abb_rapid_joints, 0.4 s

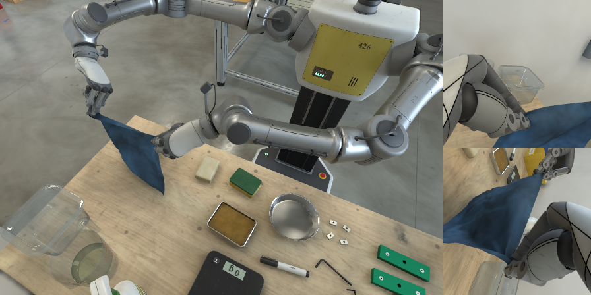R joints 40 93 -29 79 130 -60 -102, 649 -621 232, 65 -12 -75, 18 98 0, 0, tips 17 43 135, 18 54 135, 7 48 68, -11 47 60. L joints 86 3 -56 59 -130 39 -94, 652 -386 233, -5 -80 -60, -99 13 -10, 0, tips 17 -44 135, 18 -57 136, 7 -49 67, -11 -47 60. Torso joints 737. Camera 948 -49 759, -54 -26 -80, -44 90 1
T_ROB_R: MoveAbsJ [40.0,93.0,-28.5,78.5,130.1,-60.5,-102.4], vmax, fine, tool0;
T_ROB_R: g_MoveTo 0.0;
T_ROB_R: Set_thumb [17.2,42.9,135.4];
T_ROB_R: Set_index [18.2,54.2,135.3];
T_ROB_R: Set_middle [7.2,48.3,67.5];
T_ROB_R: Set_ring [-10.8,46.7,60.5];
T_ROB_L: MoveAbsJ [86.2,3.2,-55.7,58.8,-129.6,39.5,-94.0], vmax, fine, tool0;
T_ROB_L: g_MoveTo 0.0;
T_ROB_L: Set_thumb [17.3,-43.6,135.3];
T_ROB_L: Set_index [17.8,-56.7,136.0];
T_ROB_L: Set_middle [7.0,-48.7,67.5];
T_ROB_L: Set_ring [-10.7,-46.9,60.3];
Set_torso [737.3];

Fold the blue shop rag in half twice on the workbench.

T_ROB_R: MoveAbsJ [30.7,100.1,-26.9,84.2,138.9,-56.5,-106.6], vmax, fine, tool0;
T_ROB_R: g_MoveTo 0.2;
T_ROB_R: Set_thumb [22.1,80.7,116.9];
T_ROB_R: Set_index [25.2,20.3,116.2];
T_ROB_R: Set_middle [7.2,48.3,67.9];
T_ROB_R: Set_ring [-10.8,46.0,60.8];
T_ROB_L: MoveAbsJ [86.3,3.8,-56.8,65.0,-129.2,46.6,-88.7], vmax, fine, tool0;
T_ROB_L: Set_thumb [22.3,-80.7,116.3];
T_ROB_L: Set_index [25.5,-21.1,117.2];
T_ROB_L: Set_middle [7.0,-47.9,68.1];
